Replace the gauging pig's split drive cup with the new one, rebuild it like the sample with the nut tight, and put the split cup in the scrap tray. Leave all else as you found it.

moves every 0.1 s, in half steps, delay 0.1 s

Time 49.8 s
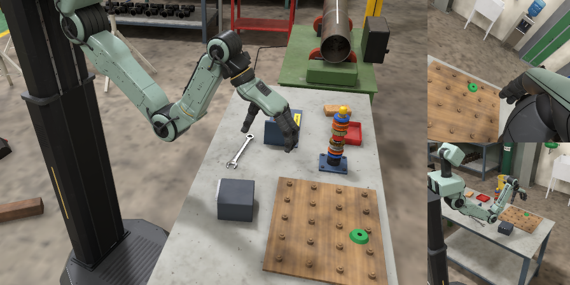C534 R535649474502600500587498451115t519487648i527625649m505626650r484626645e465660511

hold
B500500497
B500500489
B500500478
R497500497 B500500467
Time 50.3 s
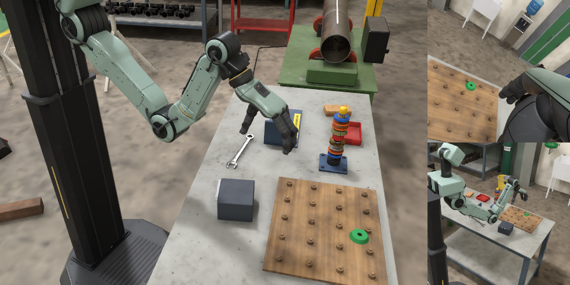C534 R533649470502600500586498449115t519487648i527625649m505626650r484626645e464660510

B500500458
B500500451
R499500498 B500500445
B500500441
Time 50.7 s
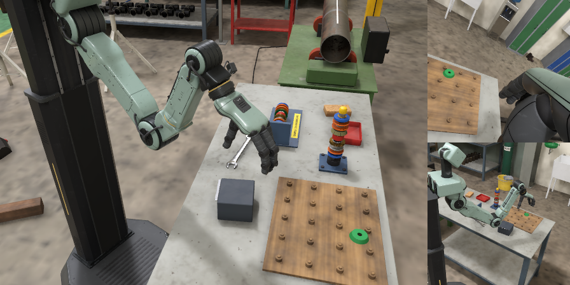C534 R518649450502600500578498438115t519487648i527625649m505626650r484626645e457660500

B500500439
B500500439
B500500441
B500500444
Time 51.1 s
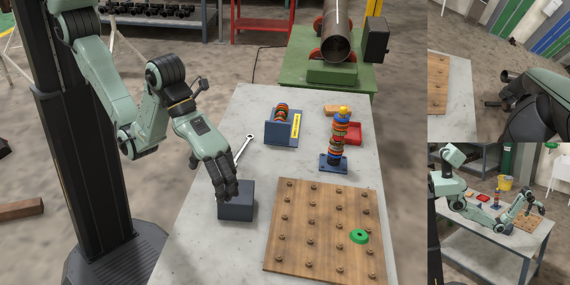C534 R494649426502600500565498424115t519487648i527625649m505626650r484626645e443660487

B500500450
B500500458
B500500467
B500500476
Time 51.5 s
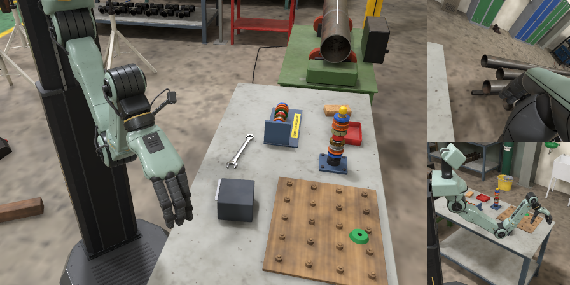C534 R473649411502600499553498415115t519487648i527625649m505626650r484626645e430660478

R503500503 B500500487
B498500496
B491500500
R501498502 B480500501
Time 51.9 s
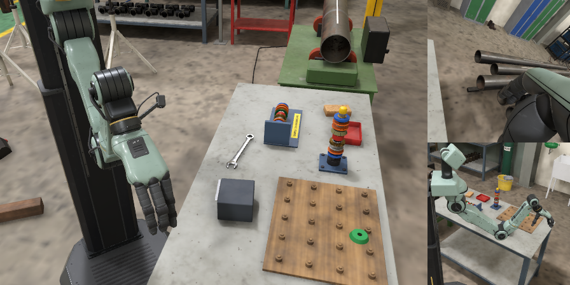C534 R468649409502600499550499414115t519487648i527625649m505626650r484626645e426660476

B469500501
B459500500
B452500500
B447500500
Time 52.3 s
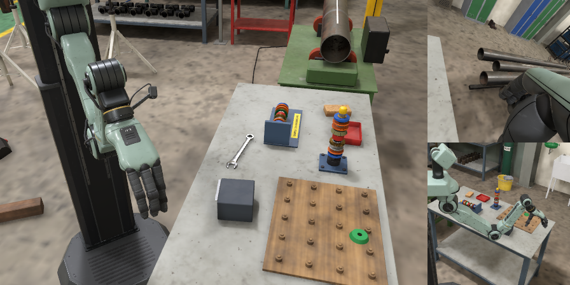C534 R460649422502600499550499414115t519487648i527625649m505626650r484626645e420660487

B445500500
B445500500
B447500500
B450500500
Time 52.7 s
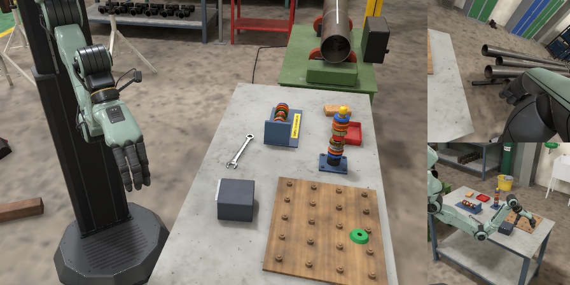C534 R448649444502600499550498414115t519487648i527625649m505626650r484626645e408660508

B457500500
B466500500
B477500499
B488500500
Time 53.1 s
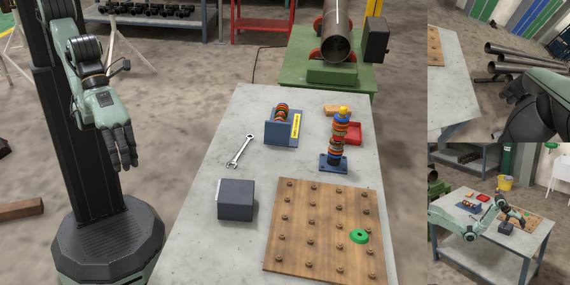C534 R439648459502600499550498414115t519487648i527625649m505626650r484626645e399660525

B496500502
B500500507
B501500515
B501500524
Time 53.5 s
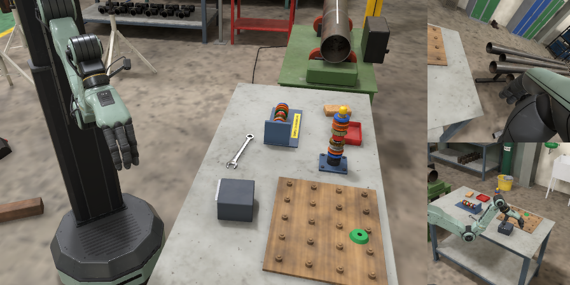C534 R442649462502600499552498415115t519487648i527625649m505626650r484626645e399660528

R501498504 B502500532
R503500503 B502500539
B502500545
B502500551
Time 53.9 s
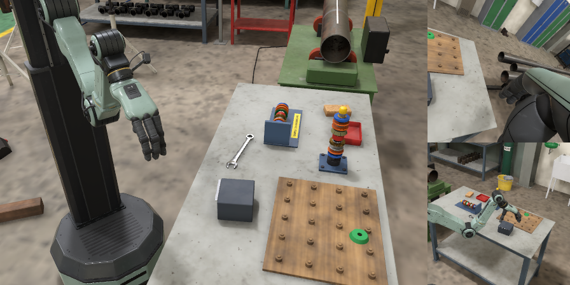C534 R457649471502600500560498420115t519487648i527625649m505626650r484626645e406660532

R501498502 B502500555
B502500559
R501500502 B502500562
B502500565
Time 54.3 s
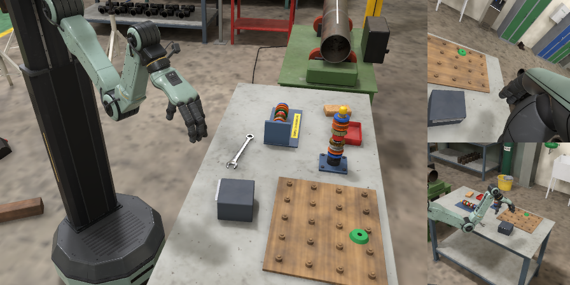C534 R485649495502600500575498434115t519487648i527625649m505626650r484626645e424660545

B502500565
B502500565
B503500564
B503500562
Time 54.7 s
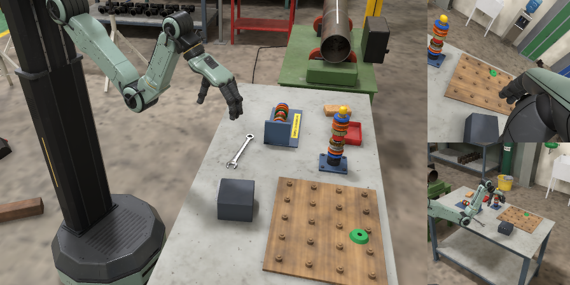C534 R504649519502600500585498448115t519487648i527625649m505626650r484626645e434660556

B502500559
B502500555
B502500550
B501500545
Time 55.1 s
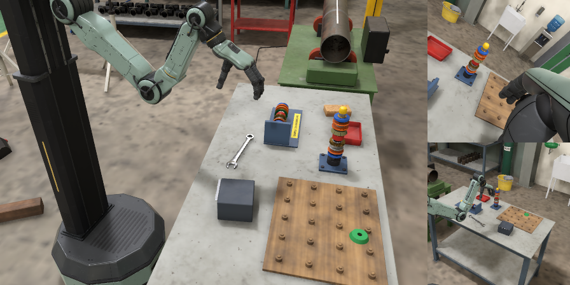C534 R520649547502600500593498464115t519487648i527625649m505626650r484626645e444660572

B501500538
B501500531
R499500498 B501500523
R499500496 B501500515
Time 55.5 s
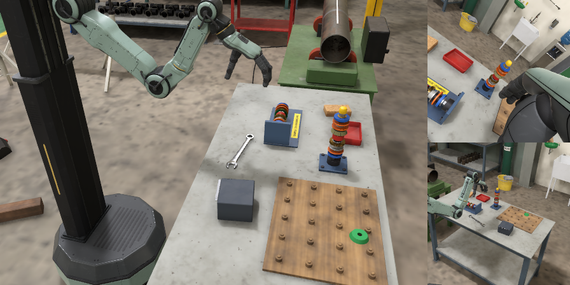C534 R527649567502600501597498475115t519487648i527625649m505626650r484626645e450660584

B501500507
hold
R499500498
hold
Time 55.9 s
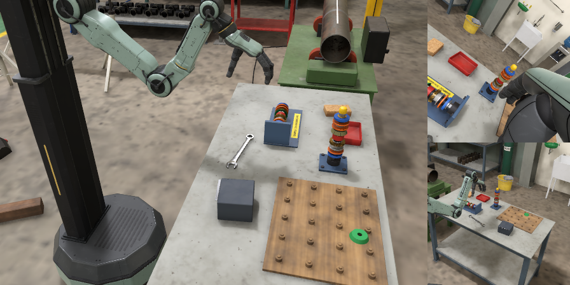C534 R528649569502600501597498477115t519487648i527625649m505626650r484626645e450660585

hold
hold
Ri499500500m500497500
Ri497500500m500477497r500485501
Ri495500500m501444479r500454492
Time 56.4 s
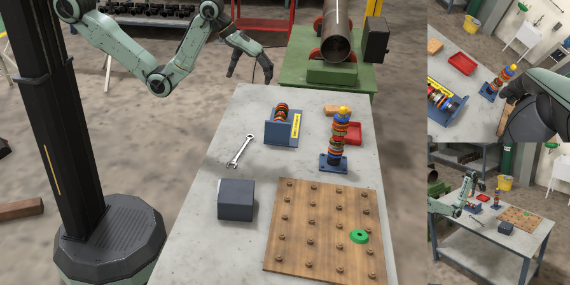C534 R528649568502600501597498477115t519487648i527625649m505623650r484626646e450660585

Ri494500499m502435451r502428461
Rm502455447r503441442
Rm502483463r503472449
Rm501497486
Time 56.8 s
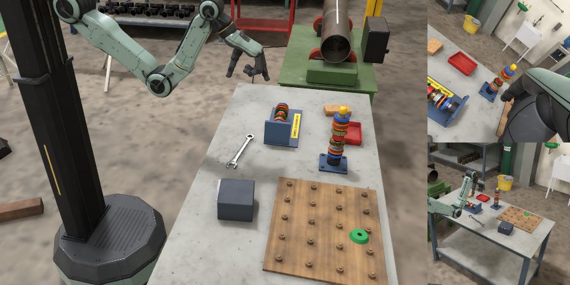C534 R527649568502600501597498477081t519487647i521621650m507554598r486549598e450660585

Rm500500495r500499492
Rt500501500i499501499r500501495
R500518500t500504501m500500499r500501496
R497544499500502500500t500504501
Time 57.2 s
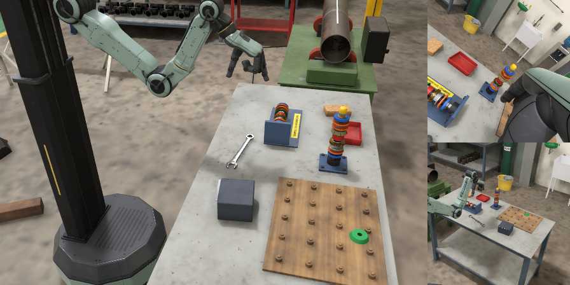C534 R528649568502600501597498477078t520488648i520618651m508553589r487548581e450660585

R497560497499506498500t500507501i500500499
R496562495499506498500t500507502i500500501r500500499
R494564496499504498500t500501500i500506498
R494564496499504498500t500502500i500503499
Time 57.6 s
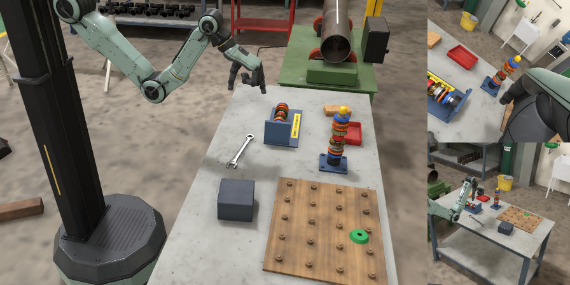C534 R527664568503600501596498473070t520495650i520616651m508553589r487549579e442670587

R495562498499506498500t500504499i500498499
R495564498t500508499i500492500r500500501
R495564498500504500500t500510500i500490500
R496564495499506498500t500510500i500490500
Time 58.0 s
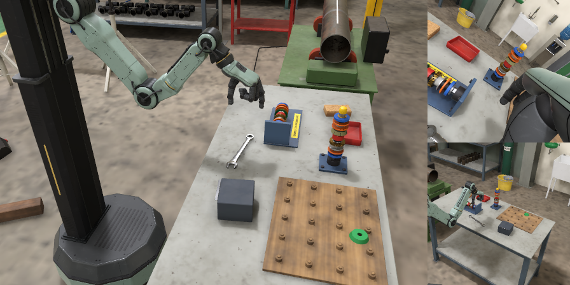C534 R526678567503600500595497470060t520503649i520610650m508553589r487549580e434677590

R497564497499506498500t500509498i500490498
R495564498499504498500t500509498i500493499r500500499
R495562498499504498500t500517500i501484500m500500497r500500497
R494562496501506497500t499500500i500498497m500500501r500500499
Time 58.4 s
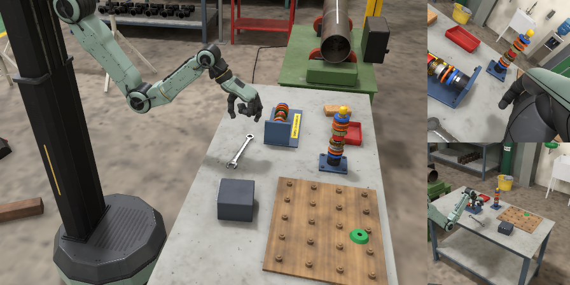C534 R525691566504600500594496466044t520513647i520600649m508553589r487549580e428682592

R495564498t500499494i500498490m500500501r500500501
R495566498499504498500t501500485i501500485
R495564498499506498500t502507482i502494485
R495562498499506498500t502508487i502492491
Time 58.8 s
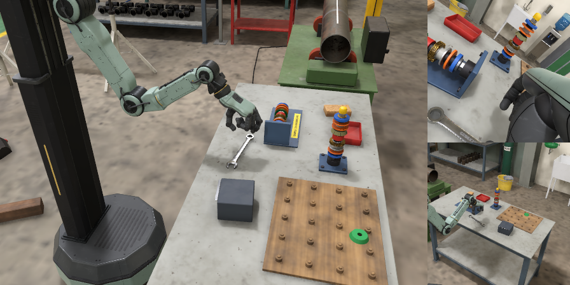C534 R524707565505600500592495462032t521521635i521591634m508553590r487549580e419687595

R494560496499504498500t501508494i501491496
R495560498499504498500t500506498i500497499
R497542499t500502500i500496500
Rt500504500i500497500
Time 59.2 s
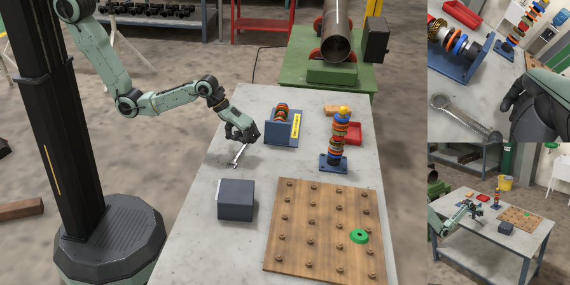C534 R523719565506600500591495460021t522528629i522584630m508553590r487549580e414689596

Rt500500499i501493498m500500499r500500499
Rt500498500i500499500m500499500r500499500
R499500498t500501500m500500501r500499500
R499510496t501503500i500498500m500500499r500500499
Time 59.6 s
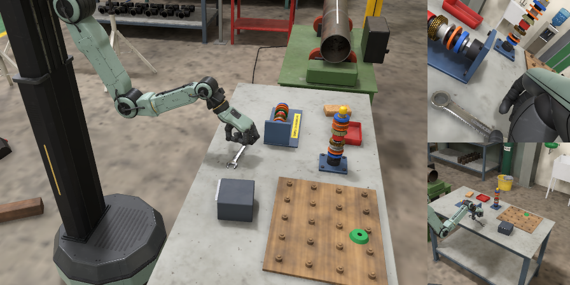C534 R523719565506600500591494460019t522528628i523580630m508552589r487548580e414689596

R495524493t501500500i500501500m500501500r500501500
R492534490t500501500
R494534489500502500500m500500501r500500501
R495530493
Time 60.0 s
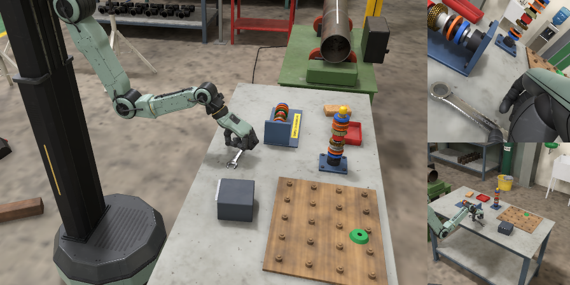C534 R522726563506600500591494459017t522531629i523581630m508553590r487549580e412690596

R497524497t500501500
R500514500i500499500
R500506500
hold
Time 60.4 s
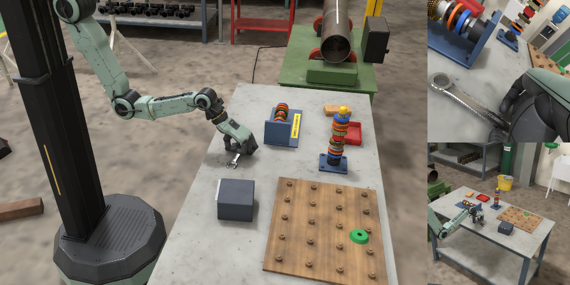C534 R522729562506600500591494459016t522531629i523581630m508553590r487548580e411691596

hold
Rt500504500i500496500
hold
Rt500504500i501495500
Ri501495500
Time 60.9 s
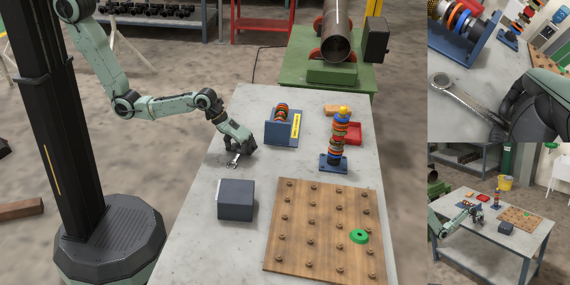C534 R522729562506600500591494459011t522535629i523578630m508553590r487548580e411691596

Rt500502500i501495500
Rt500502500i500495500
Rt500497500i500495500
Rt500499500i499500500
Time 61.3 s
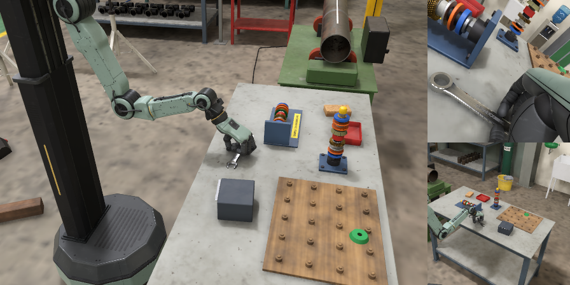C534 R522729562506600500591494459007t522537629i524572631m508553590r487548580e411691597

Rt500502499i500498499m500500499r500500499
Rt501506498i501497497m500499496r500500496
Rt501506498i501495498
Rm500500496r500500496
Rt500503499i500497499m500500496r500500497
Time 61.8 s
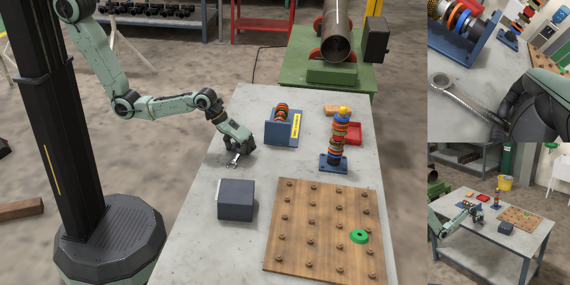C534 R522729562506600500591494459005t523537628i524571630m508552586r487548576e411691597

Rm500500496r500500497
Rm500500497r500501497
Rm500501498
hold
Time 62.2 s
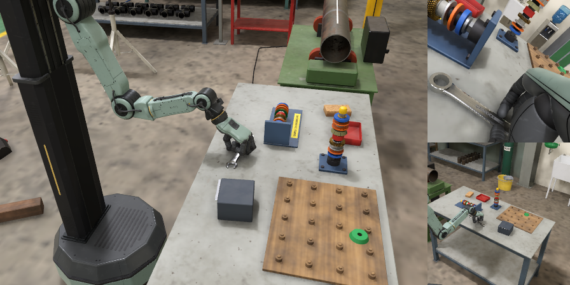C534 R522729562506600500591494459005t523537628i524571630m508552582r487549572e411691597

R500496500
R502488499
R502478499
R502468499
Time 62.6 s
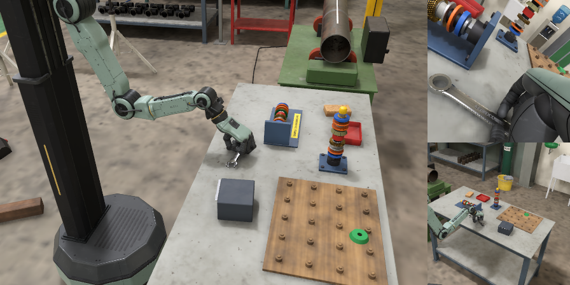C534 R522727562506600500591494459005t523538628i524571630m508553581r487549572e411690596

R496458489500502500500
R489450470500506500500t500503499i501496499m500500501r500500501
R484460455500512500500
R484480448500518500500
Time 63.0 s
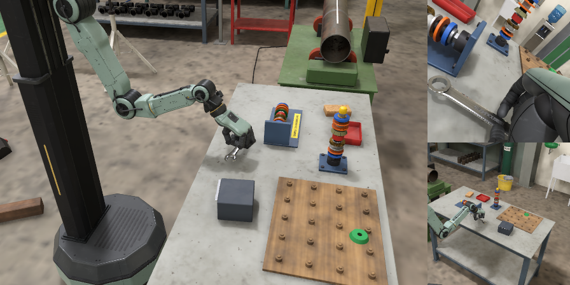C534 R520719558507600499589494456005t523538628i524571631m508553581r487549572e412690595

R488492460500526500500
R496498478500534500500t500505499i500496498
R502500493498536501500
R502500495499536503500
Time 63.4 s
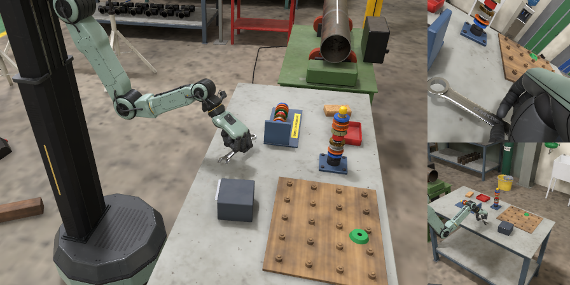C534 R519717550507600499578494437005t522538629i524570631m508553582r487549573e413689594

R504498494500536500500
R504498494500536500500
R503500497498536501500
R504500499498536501500
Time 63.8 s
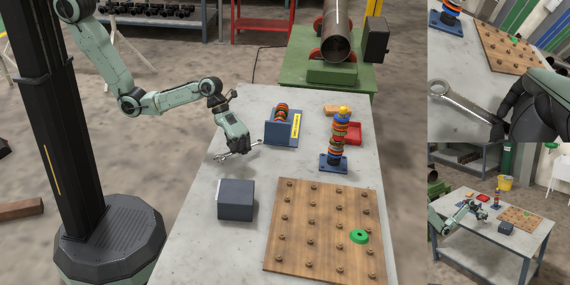C534 R520717549505600497554494416005t522538629i524570631m508553582r487549573e419687596

R504500499498536501500
R504500499501536502500t501505498i501495498
R504498499501536502500t501506497i501494497m500500499r500501499
R504498499500536500500m500500498r500501498
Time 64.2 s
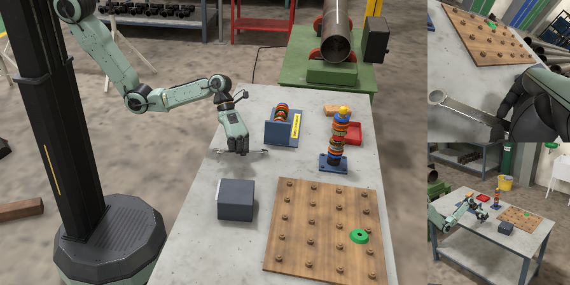C534 R521718549504600496532495405005t522538629i524570631m508553582r487550573e424685596

R504500499500534500500t501507496i501493497m500500497r500501497
R504500501499534503500
R504500501499536503500t501508496m500501497r500501497
R506498498500536500500
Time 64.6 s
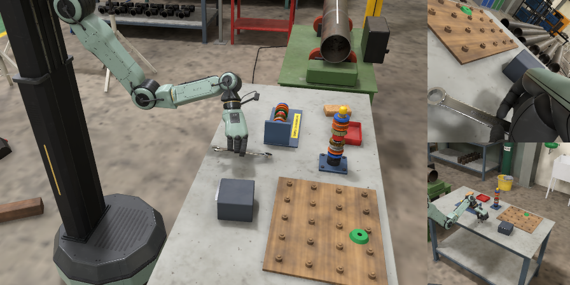C534 R522718548502600494505494400005t522537629i524569631m508553579r487551570e431680597

R506498498500536500500
R504498499500536500500
R504500499500534500500
R506500500500532500500
